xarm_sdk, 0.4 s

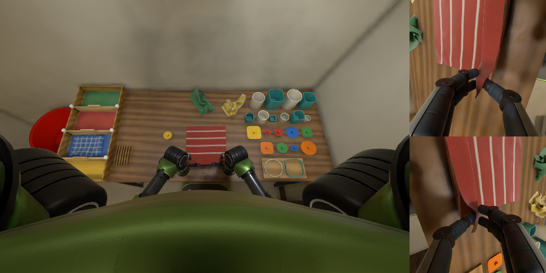R 294 -105 98, 46 10 -88, 89 -2 46, 0, tips 0 -8 147, 12 9 149, -12 6 148. L 290 93 100, 45 -10 -88, -89 -2 -45, 0, tips 0 6 147, 12 -6 148, -12 -6 147. Base. Head 0 69. Camera 86 0 986, 36 0 -93, 0 -100 0
right.set_servo_cartesian([293.8, -104.8, 98.0, 152.8, -5.6, 91.5])
right.set_gripper_position(0)
right.move_thumb(0.0, -8.2, 147.1)
right.move_index(11.5, 8.8, 148.5)
right.move_middle(-11.5, 6.2, 147.7)
left.set_servo_cartesian([290.1, 92.6, 100.3, -152.8, -5.9, -91.6])
left.set_gripper_position(0)
left.move_thumb(0.0, 6.3, 146.9)
left.move_index(11.5, -6.3, 148.1)
left.move_middle(-11.5, -5.8, 147.4)
base.move(0.0, 0.0, 0.0)
head.move(0.0, 68.8)

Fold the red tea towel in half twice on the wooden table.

right.set_servo_cartesian([373.5, -106.5, 108.4, 152.0, -5.8, 91.6])
right.move_thumb(0.0, 2.0, 142.3)
right.move_index(11.5, -0.3, 144.7)
right.move_middle(-11.5, -1.5, 144.3)
left.set_servo_cartesian([364.5, 93.2, 111.5, -152.5, -5.8, -91.3])
left.move_thumb(0.0, -3.7, 142.6)
left.move_index(11.5, 2.4, 144.7)
left.move_middle(-11.5, 1.0, 144.2)
base.move(0.1, 0.1, 0.0)
head.move(0.0, 68.7)
